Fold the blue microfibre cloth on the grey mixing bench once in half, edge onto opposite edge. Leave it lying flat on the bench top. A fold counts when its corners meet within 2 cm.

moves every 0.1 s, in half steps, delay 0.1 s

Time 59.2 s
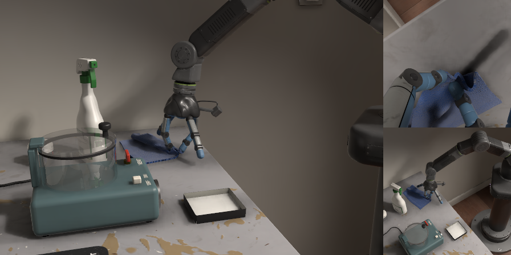C516 R488598537488599493415486450009t500489646i614500629m500513647r386500629e568483522

Rt500504501m500499500
Rt500505500
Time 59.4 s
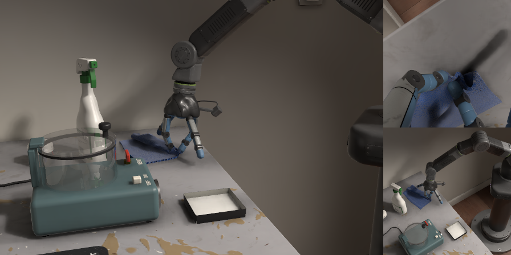C516 R488598537488599493415486450005t500491647i614500629m500511647r386500629e568483522

Rt500505500
Rt500506499
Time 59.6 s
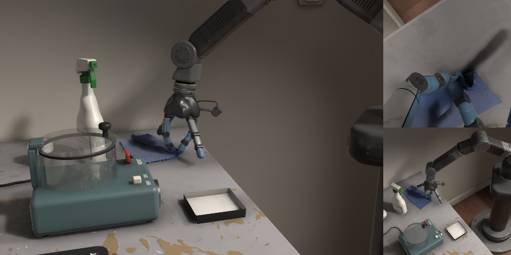C516 R488598537488599493415486450003t500494647i614500629m500512647r386500629e568483522

Rt500503498m500494497
Rt500508495i496500504m500485493r504500504
